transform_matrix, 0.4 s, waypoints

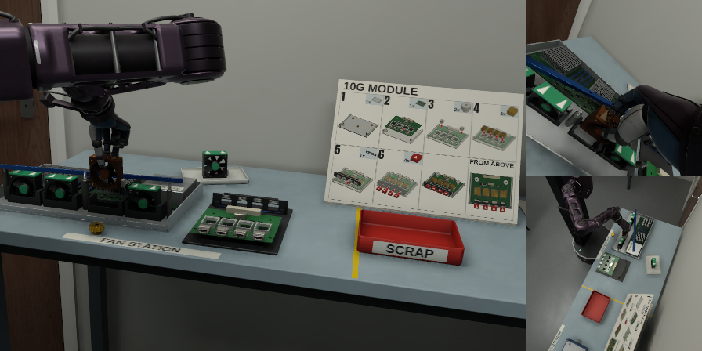R 482 -154 116, 0 0 -100, 100 -1 0, 20, tips 13 22 105, 20 54 105, 5 54 105, -9 36 47, -18 35 43. Base. Camera -511 -631 447, 94 15 -31, 17 -98 5
matrix: 0.014 1.000 0.004 0.482 1.000 -0.014 0.003 -0.154 0.003 0.004 -1.000 0.116; gripper: 0.020; thumb: 0.013 0.022 0.105; index: 0.020 0.054 0.105; middle: 0.005 0.054 0.105; ring: -0.009 0.036 0.047; little: -0.018 0.035 0.043
base: 0.000 0.000 0.000

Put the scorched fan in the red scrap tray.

matrix: 0.014 1.000 0.003 0.482 1.000 -0.014 0.003 -0.154 0.003 0.003 -1.000 0.179; gripper: 0.005; thumb: 0.014 0.041 0.099; index: 0.019 0.045 0.102; middle: 0.005 0.043 0.101; ring: -0.009 0.037 0.047
